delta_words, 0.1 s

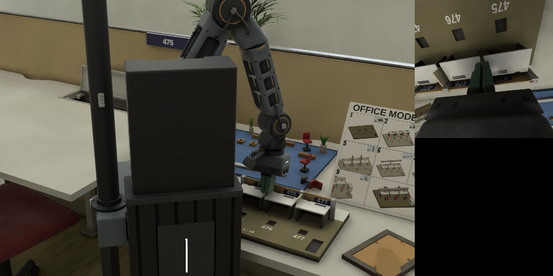R 169 727 1369, -7 99 -12, -86 0 51, 2. Base. Camera 812, 0 39 92, 100 0 0

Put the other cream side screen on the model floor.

R down 2 tipaway 0 close 2 B500500500
